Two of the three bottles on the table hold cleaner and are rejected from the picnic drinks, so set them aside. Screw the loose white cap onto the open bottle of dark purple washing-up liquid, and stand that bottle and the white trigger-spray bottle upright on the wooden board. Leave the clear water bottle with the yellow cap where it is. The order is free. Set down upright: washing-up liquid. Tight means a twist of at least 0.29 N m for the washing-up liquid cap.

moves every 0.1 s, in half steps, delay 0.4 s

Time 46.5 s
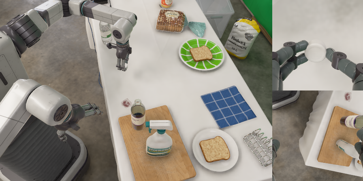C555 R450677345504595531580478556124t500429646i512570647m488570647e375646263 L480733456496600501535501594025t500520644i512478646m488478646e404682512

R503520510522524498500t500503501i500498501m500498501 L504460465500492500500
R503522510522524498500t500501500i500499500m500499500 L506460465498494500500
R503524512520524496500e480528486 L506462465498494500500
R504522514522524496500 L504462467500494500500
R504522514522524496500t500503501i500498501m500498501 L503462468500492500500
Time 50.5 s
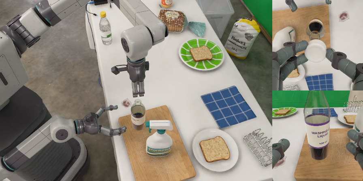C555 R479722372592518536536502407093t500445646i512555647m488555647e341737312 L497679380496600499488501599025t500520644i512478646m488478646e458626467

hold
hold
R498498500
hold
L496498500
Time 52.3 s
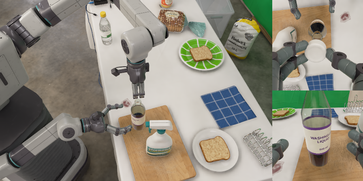C555 R485723374592517535535503407094t500444646i512556647m488556647e345736317 L497679379496600499487501599025t500520644i512478646m488478646e458625466

R529502509i500498500m500498500e528488517
R521502508t500506500i500493500m500493500e524490516
R515500506t500502500i500499500m500499500e517492512
R511498505i500501500m500501500e513492509
Re509494505 Lt500474488i500525490m500523491
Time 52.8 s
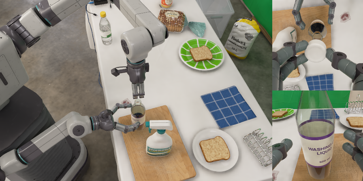C555 R494724377592517535535503406083t500449646i512549647m488549647e352733320 L497679379496600499487501599025t500520644i512478646m488478646e458625466

hold
hold
Ri500499500m500499500
Rt500507500i500494500m500494500
Rt500502500i500498500m500498500
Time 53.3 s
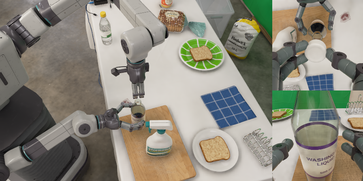C555 R498725379592517535535503406079t500451646i512548647m488548647e356731323 L497679379496600499487501599025t500520644i512478646m488478646e458625466

Rt500506499i500496500m500496500
Rt500515498i500488499m500488499
Rt500499500i500499500m500499500
Rt500506500i500493500m500493500
Rt500495500i500503500m500503500
Rt500498500
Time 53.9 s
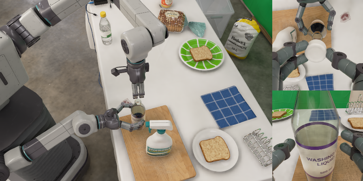C555 R498725379592517535535503406072t500455646i512544647m488544647e356731323 L497679379496600499487501599024t500520644i512478646m488478646e458625466

Ri500503500
hold
hold
Rt500501500i500499500m500499500
Rt500508499i500494500m500494500
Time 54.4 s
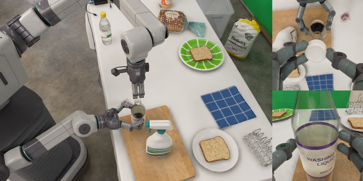C555 R498725379592517535535503406065t500458645i512541646m488541646e356731323 L497679379496600499487501599024t500520644i512478646m488478646e458625466

Rt500502500i500498500m500498500
Rt500506500i500495500m500495500
Rt500500501i500499500m500499500
Rt500501500
Rt500499500i500495500
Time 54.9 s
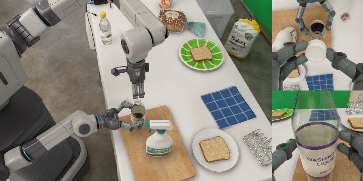C555 R498725379592517535535503406061t500460645i512539647m488539646e356731323 L497679379496600499487501599024t500520644i512478646m488478646e458625466

hold
hold
Rt500511498i500494499m500493499
Rt500522495i500487497m500485497
Rt500530492i500480495m500479496
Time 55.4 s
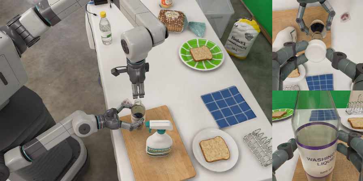C555 R498725379592517535535503407060t500460646i512536647m488538646e356731323 L497679379496600499487501599024t500520644i512478646m488478646e458625466

Ri500479495
Rt500529492i500477495m500477496
Rt500528492
hold
hold
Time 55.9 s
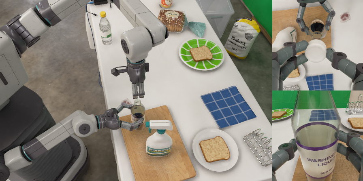C555 R498725379592517535535503407055t500463645i512535646m488536646e356731323 L497679379496600499487501599024t500520644i512478646m488478646e458625466

hold
hold
R496494498500500500500
hold
R496494498
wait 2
L496500500
L496504500
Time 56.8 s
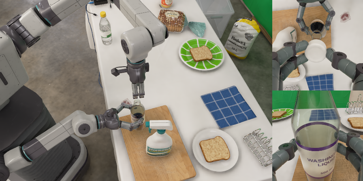C555 R498725378592518535535503406054t500463645i512535647m488536646e356731322 L497679379496600499487501599024t500520644i512478646m488478646e458625466

L498512500
L498516498
L496520498
L494522501
L494524501
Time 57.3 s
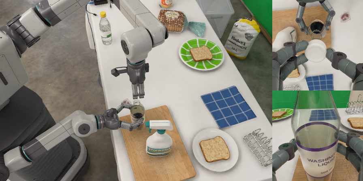C555 R498725378592518535535503406054t500463645i512535647m488536647e356731322 L497680379496600499487501599024t500520644i512478646m488478646e458625466

L494526501
L496526498e508518497
L496526500e508518497
L496522500
L496516500
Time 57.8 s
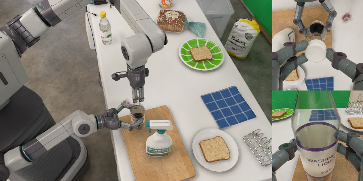C555 R498725378592518535535503406054t500463645i512535647m488536647e356731322 L497687379496600499487501599024t500520644i512478646m488478646e459627466

L496512500
L498506500
hold
L498498498
hold
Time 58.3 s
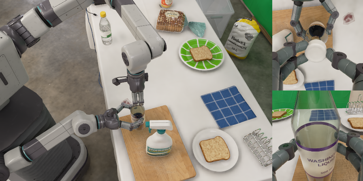C555 R498725378592518535535503406054t500463645i512535647m488536647e356731322 L497693379496600499487501599024t500520644i512478646m488478646e460630467

hold
R498496500 L498498500
R500496500 L500498502
R500496502 L502500502
R500498502 L502498502
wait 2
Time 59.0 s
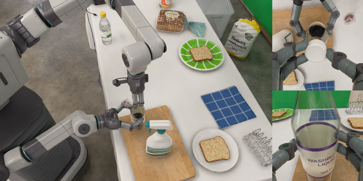C555 R498725378592518535535503406054t500463645i512535647m488536647e356731322 L497694379496600499487501599024t500520644i512478646m488478646e460630467

hold
L498498500
L498500500
L496502500
L496502498
L496502498
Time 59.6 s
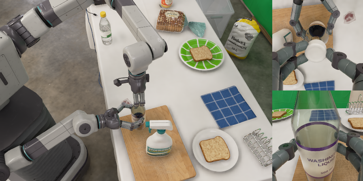C555 R498725379592518535535503406054t500463645i512535647m488536647e356731323 L498695380496600499487501599024t500520644i512478646m488478646e460630467

L498502498
L498502500
L498502500
L496502500
L496502500
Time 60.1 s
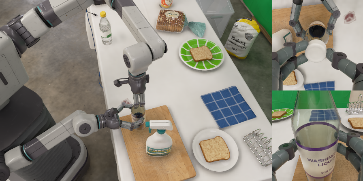C555 R498725379592518535535503406054t500463645i512535647m488536647e356731323 L498696380496600499487501599024t500520644i512478646m488478646e460630466

L496502500
hold
hold
L498498498
L498500498
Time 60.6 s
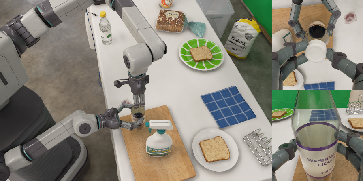C555 R498725379592518535535503406054t500463645i512535647m488536647e356731323 L498697380496600499487501599024t500520644i512478646m488478646e460631467

L498502500
L496502500
hold
hold
hold
